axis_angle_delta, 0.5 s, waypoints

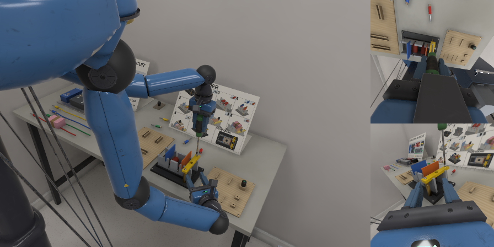R 410 -280 88, 67 74 -9, 74 -67 0, 50. L 534 -224 243, 0 0 -100, 0 -100 0, 30. Base. Camera -264 -582 855, 73 39 -57, 50 -86 5

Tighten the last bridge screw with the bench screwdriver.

right position: 0.0 0.0 0.0
left position: -0.1 0.2 0.0; rotation: 0.00 0.00 1.00 57.2; gripper: 2.1
base: 0.0 0.0 0.0
